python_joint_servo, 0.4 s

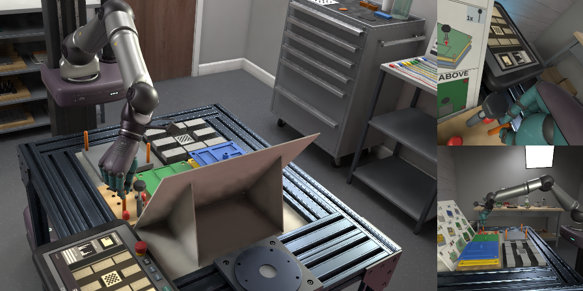R joints -6 55 -21 53 -15 50 59, 756 -117 924, 0 0 -100, 58 -82 0, 0, tips 15 36 124, 18 55 125, 7 44 66, -10 41 59, -21 40 53. Torso joints 615. Base. Camera 1597 -443 1643, -69 49 -53, 53 84 9
arm.servo_j([-0.110, 0.965, -0.367, 0.930, -0.256, 0.877, 1.038])
arm.gripper.move(0.000)
arm.move_thumb(0.015, 0.036, 0.124)
arm.move_index(0.018, 0.055, 0.125)
arm.move_middle(0.007, 0.044, 0.066)
arm.move_ring(-0.010, 0.041, 0.059)
arm.move_little(-0.021, 0.040, 0.053)
torso.move(0.615)
base.move(0.000, 0.000, 0.000)

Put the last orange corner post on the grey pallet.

arm.servo_j([-0.109, 0.961, -0.366, 0.928, -0.256, 0.882, 1.035])
arm.move_thumb(0.017, 0.042, 0.122)
arm.move_index(0.017, 0.050, 0.123)
arm.move_middle(0.007, 0.045, 0.063)
arm.move_ring(-0.011, 0.042, 0.056)
arm.move_little(-0.021, 0.041, 0.051)
base.move(0.000, 0.000, 0.001)
